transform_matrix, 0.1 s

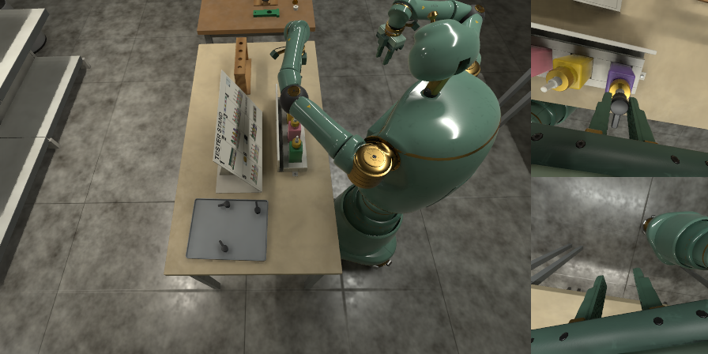R 360 -314 223, 0 0 -100, -94 35 0, 40. L 576 -4 189, 0 0 -100, 70 -71 0, 23. Base. Camera -18 704 1071, 34 -30 -89, -70 -71 -3
right matrix: -0.350 -0.937 -0.003 0.360 -0.937 0.350 0.001 -0.314 0.000 0.003 -1.000 0.223; gripper: 0.040
left matrix: 0.715 0.699 0.003 0.576 0.699 -0.715 -0.003 -0.004 0.000 0.004 -1.000 0.189; gripper: 0.023
base: 0.000 0.000 0.000

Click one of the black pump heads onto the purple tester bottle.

right matrix: -0.350 -0.937 -0.004 0.361 -0.937 0.350 0.001 -0.314 0.000 0.004 -1.000 0.223
left matrix: 0.714 0.700 0.000 0.576 0.700 -0.714 -0.001 -0.005 -0.001 0.001 -1.000 0.182; gripper: 0.016
